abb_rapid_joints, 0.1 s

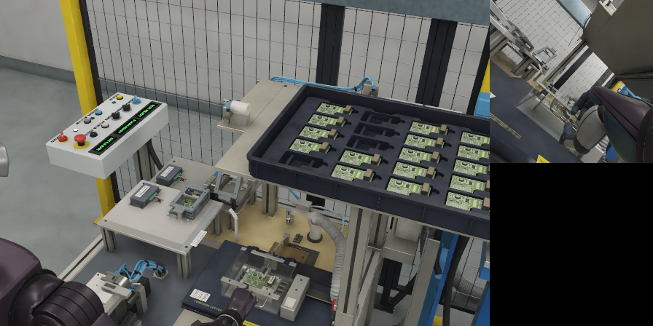R joints -3 30 -7 91 -14 -9 44, 532 -286 77, 66 0 -75, 75 0 66, 8, tips 15 25 91, 15 54 92, 6 36 61, -8 33 53, -18 33 48. Torso joints 558. Camera -359 -694 1212, 75 34 -57, 41 -91 0
MoveAbsJ [-2.8,29.6,-6.6,90.9,-13.9,-9.2,43.6], vmax, fine, tool0;
g_MoveTo 7.9;
Set_thumb [14.7,24.7,90.7];
Set_index [14.9,54.3,91.7];
Set_middle [5.6,36.2,61.2];
Set_ring [-8.1,33.0,53.2];
Set_little [-17.7,32.7,48.1];
Set_torso [558.2];

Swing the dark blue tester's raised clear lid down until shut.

MoveAbsJ [-8.2,32.8,-4.8,100.8,-12.0,-14.3,44.4], vmax, fine, tool0;
g_MoveTo 14.0;
Set_thumb [13.7,18.7,90.7];
Set_index [13.9,60.3,91.7];
Set_middle [5.6,36.1,61.7];
Set_ring [-8.2,32.5,53.7];
Set_little [-17.7,32.7,49.9];
